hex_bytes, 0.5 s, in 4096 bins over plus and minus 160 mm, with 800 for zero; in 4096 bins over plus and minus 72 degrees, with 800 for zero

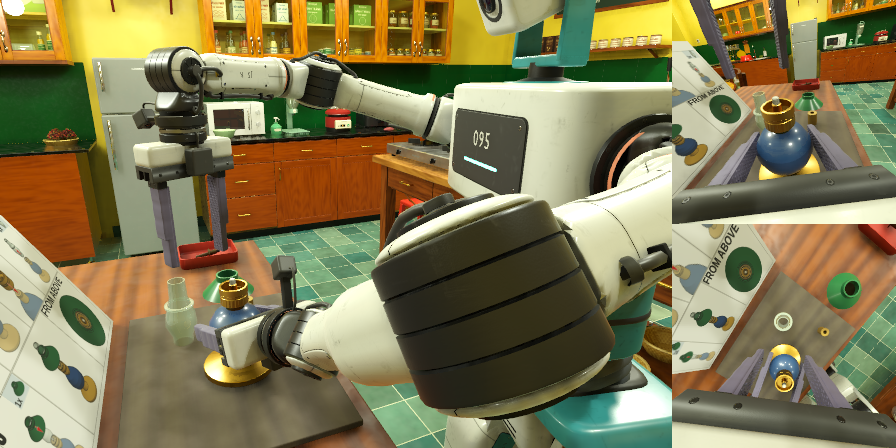R -215 244 626, 0 100 0, 66 0 75, 74. L -167 358 605, -57 34 75, 80 0 60, 85. Base. Camera 435, 0 31 95, 100 1 0

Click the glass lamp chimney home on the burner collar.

AA579C9C47FB7FF5B36CB800800800800800800680800800800
